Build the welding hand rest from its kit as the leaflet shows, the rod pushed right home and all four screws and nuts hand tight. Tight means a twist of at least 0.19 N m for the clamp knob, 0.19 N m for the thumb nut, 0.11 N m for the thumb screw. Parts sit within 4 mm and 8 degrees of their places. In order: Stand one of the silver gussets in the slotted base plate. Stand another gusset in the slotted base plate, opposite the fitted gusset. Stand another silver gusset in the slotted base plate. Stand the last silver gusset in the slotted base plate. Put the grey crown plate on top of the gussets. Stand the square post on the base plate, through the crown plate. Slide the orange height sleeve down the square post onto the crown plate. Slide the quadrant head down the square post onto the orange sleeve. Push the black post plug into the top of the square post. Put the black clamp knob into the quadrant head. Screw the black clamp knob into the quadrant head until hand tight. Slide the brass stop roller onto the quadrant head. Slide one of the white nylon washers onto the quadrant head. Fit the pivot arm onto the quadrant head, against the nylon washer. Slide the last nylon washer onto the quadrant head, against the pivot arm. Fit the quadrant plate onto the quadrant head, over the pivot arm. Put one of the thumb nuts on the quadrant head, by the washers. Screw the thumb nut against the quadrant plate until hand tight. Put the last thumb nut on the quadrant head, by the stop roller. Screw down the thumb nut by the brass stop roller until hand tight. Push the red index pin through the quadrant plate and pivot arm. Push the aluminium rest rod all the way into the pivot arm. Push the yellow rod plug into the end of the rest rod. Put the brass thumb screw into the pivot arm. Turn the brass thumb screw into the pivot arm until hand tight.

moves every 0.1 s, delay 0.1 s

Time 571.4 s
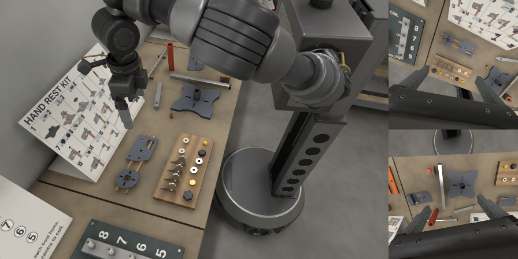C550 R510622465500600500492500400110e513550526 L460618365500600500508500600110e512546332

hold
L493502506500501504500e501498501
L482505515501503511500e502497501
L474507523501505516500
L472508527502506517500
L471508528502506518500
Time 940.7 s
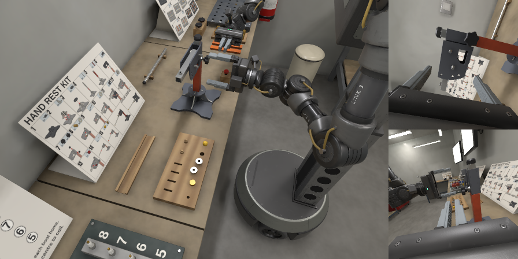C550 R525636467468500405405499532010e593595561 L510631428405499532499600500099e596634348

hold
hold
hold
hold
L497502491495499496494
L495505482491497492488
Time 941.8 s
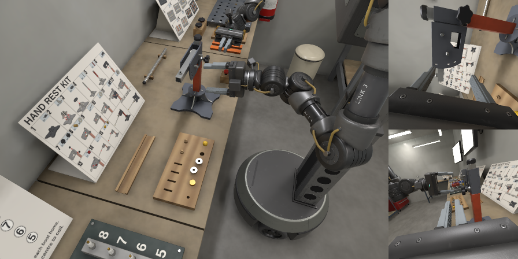C550 R526636467467500405405499533010e593594561 L507634418405519524515598484081e597632345

L493513477491496488494
L493514476491496488500
L493514477491496488494
L493515476492496487500
L493516476493496487494e489500503
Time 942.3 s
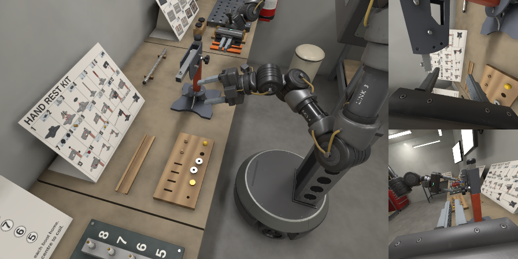C550 R526636467467500405405499533010e593594561 L504641406410541514536589471063e595632346

L493518475493496486500
L493520474493496486494
L493522474494497485500
L493524475495497485494
L493524476496497485500
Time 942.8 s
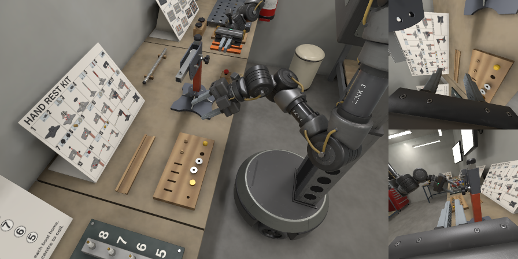C550 R526636467467500405405499533010e593594561 L501650394421561503557574465051e590632346

L494524477496497485494
L496523478496498485500
L497521481497498485500
L500519482498498485500
L502518483499498484500
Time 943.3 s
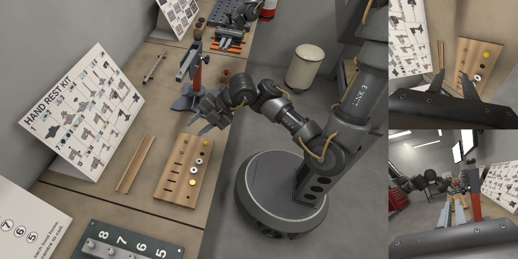C550 R525636467467500405405499533010e593594561 L498661384439579495575555463039e586630342

L504518484499498484500
L503517486500498484500
L503516486500499485500
L503516486501499484500
L504515487501499484500
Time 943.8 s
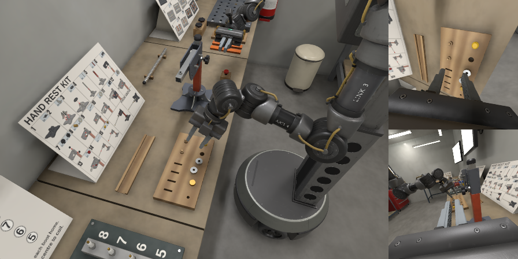C550 R526636467467500405405499533010e593594561 L500670376462592493588533465039e589634356

L503513488502499485500
L504513489502499485500
L505513490503499485500
L506512491504500485500
L506511493504500486500
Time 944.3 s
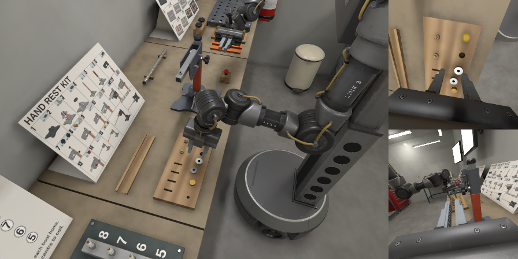C550 R526636467467500405405499533010e593594561 L502677370487599496594511467039e582634363

L504507496502500491500
hold
hold
L501500500
hold
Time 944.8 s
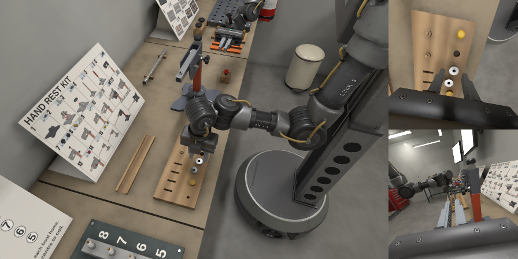C550 R525636467467500405405499533010e593594561 L503680369500600500595500467039e578634365

hold
hold
L500500501
hold
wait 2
L499510500500500500496
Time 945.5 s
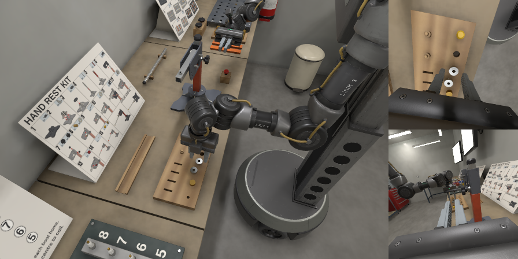C550 R526636467467500405405499533010e593594561 L503680369500600500595500467039e578634365

L499519500
L500519500
L501511500
L501505500
hold
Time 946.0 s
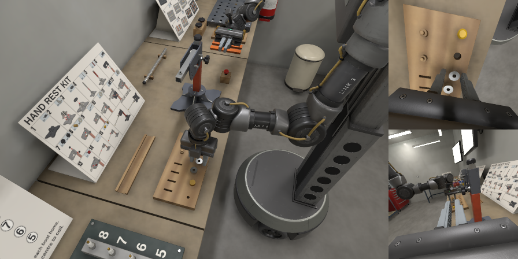C550 R525636467467500405405499533010e593594561 L503686369500600500595500467035e578634369

hold
hold
L500500500500500500495
hold
L501500499
L501500499500500500496
